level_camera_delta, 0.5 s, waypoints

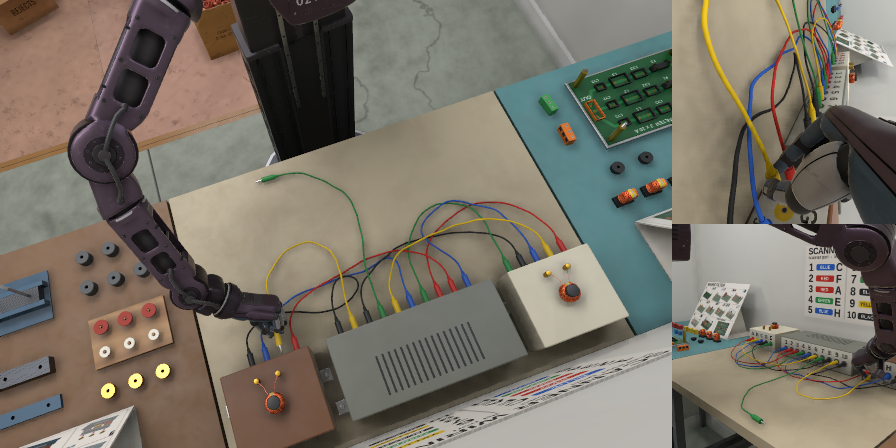R -163 924 131, 23 79 -57, 93 0 37, 1, tips 13 29 104, 13 49 106, 5 37 56, -8 35 50, -18 34 46. Base. Camera 965, -5 93 36, 100 5 0

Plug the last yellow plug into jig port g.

R502500494500496501499t501505498i501494498m500500500r500500500l500500500 B500500500
